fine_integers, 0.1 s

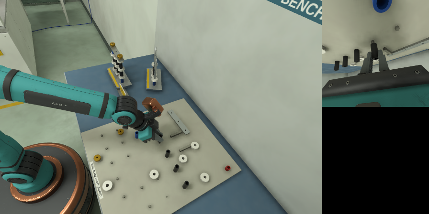R 601 -398 55, 49 -38 -78, 61 79 0, 16. Base. Camera 304 -654 701, 48 45 -75, 76 -64 10
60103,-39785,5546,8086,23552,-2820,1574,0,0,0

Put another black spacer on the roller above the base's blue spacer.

61990,-37213,9399,8264,23433,-2945,0,-14,-20,-4
